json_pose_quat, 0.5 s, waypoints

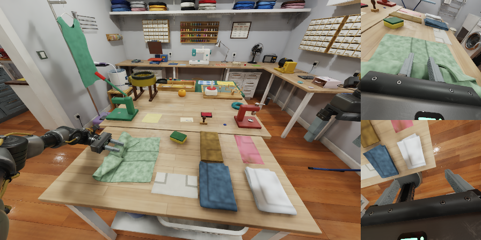R 452 -359 331, 0 0 -100, 0 -100 0, 110. L 547 420 61, 4 -96 -26, -100 -4 0, 34. Base. Camera 136 13 569, 81 14 -57, 17 -99 0
{"right": {"position": [0.452, -0.359, 0.331], "rotation": [0.001, -1.000, 0.000, 0.000], "gripper": 0.110}, "left": {"position": [0.547, 0.420, 0.061], "rotation": [0.418, 0.573, -0.551, 0.439], "gripper": 0.034}, "base": [0.000, 0.000, 0.000]}

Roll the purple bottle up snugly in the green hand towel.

{"right": {"position": [0.453, -0.358, 0.331], "rotation": [0.000, -1.000, 0.000, 0.000]}, "left": {"position": [0.548, 0.369, 0.066], "rotation": [0.417, 0.576, -0.553, 0.435]}}
